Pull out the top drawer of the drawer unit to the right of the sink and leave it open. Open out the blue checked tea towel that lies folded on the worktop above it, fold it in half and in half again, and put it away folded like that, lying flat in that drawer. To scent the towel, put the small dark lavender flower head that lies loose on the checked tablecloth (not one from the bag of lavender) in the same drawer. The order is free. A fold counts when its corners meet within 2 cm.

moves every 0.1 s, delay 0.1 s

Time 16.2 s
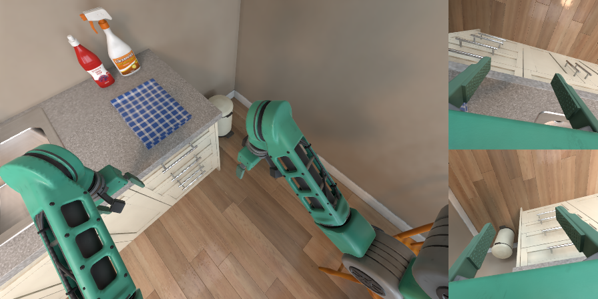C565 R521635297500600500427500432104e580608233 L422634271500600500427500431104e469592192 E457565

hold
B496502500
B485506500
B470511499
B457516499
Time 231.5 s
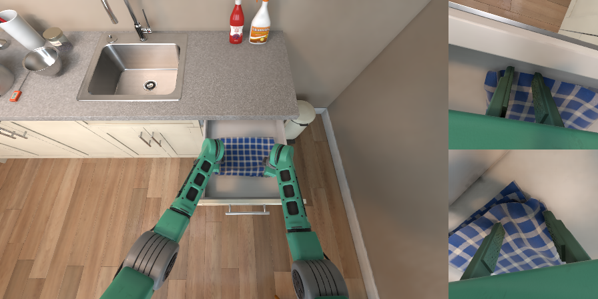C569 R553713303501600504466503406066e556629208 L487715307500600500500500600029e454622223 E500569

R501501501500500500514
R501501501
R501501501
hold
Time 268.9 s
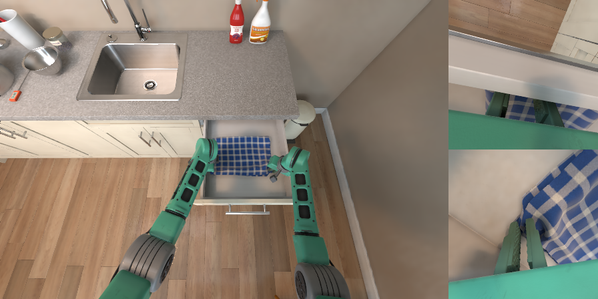C569 R559714301488599505410486542014e559632205 L481715307500600501500499600029e452623222 E500569

R502499498
R502499499
hold
hold
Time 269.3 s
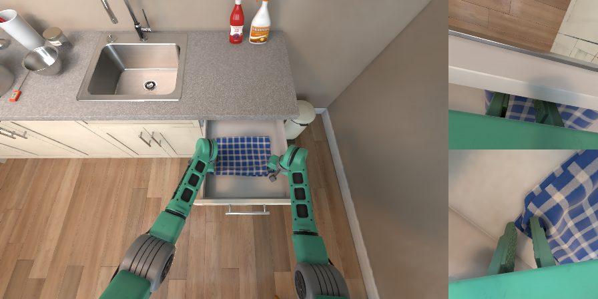C569 R560713300491600504410490542023e559632205 L481715307500600501500499600029e452623222 E500569

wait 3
R500493500
R499487499500498499511
R499488499500488498500
R499494498500477498500
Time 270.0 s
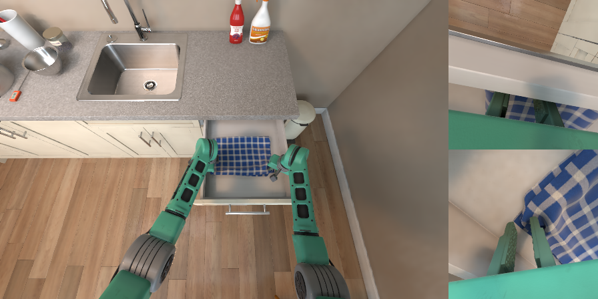C569 R560709301492600504409491540023e559632205 L481715307500600501500499600029e452623222 E500569

R499497498500471498500
R499497499500469498500
R499498499500469497500
R499498499500469497500
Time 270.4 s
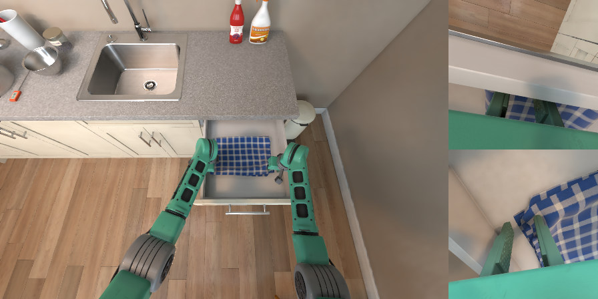C569 R559708300493600501400493500034e558631206 L481715307499600501500499600029e452623222 E500569

R499499498500469497500
R498499498500468498500
R499498499500468498500
R499498500500469498500
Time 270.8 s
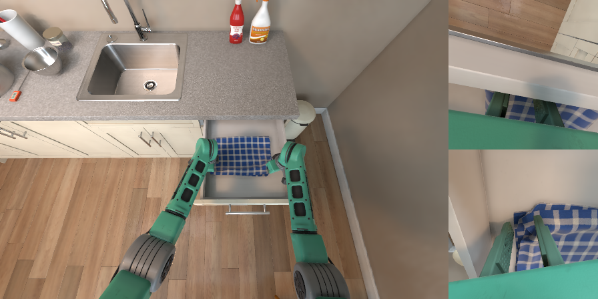C569 R559707299497600500410497457034e558630206 L481715307500600501500499600029e452623222 E500569

R499498500500469497500
R498499499501469497500
R498499499501468498500
R498500499501469500500
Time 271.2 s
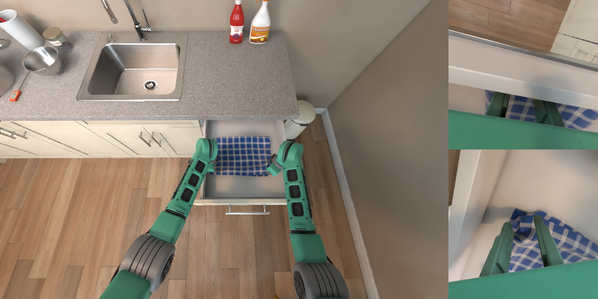C569 R558707299501600500437501423034e557630206 L481715307500600501500499600029e452623222 E500569

R498500500502469500500
R498500500502469500500
R498500500502468500500
R498500501502468500500
